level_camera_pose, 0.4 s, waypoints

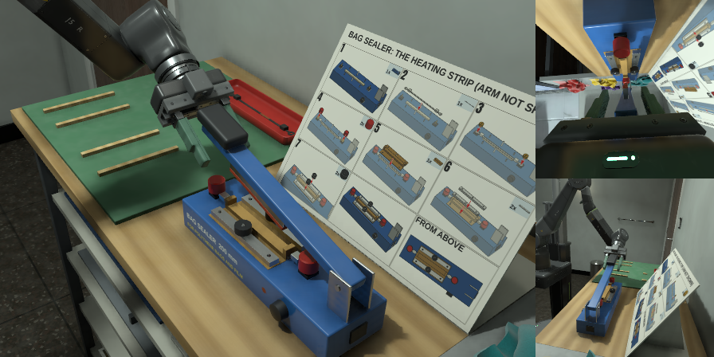R -62 423 710, 50 55 -67, 80 1 60, 58. Base. Camera 571, 0 55 83, 100 -1 0
R485606427550555433580501560058 B500500500

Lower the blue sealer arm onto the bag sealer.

R485602428545566440580501560058
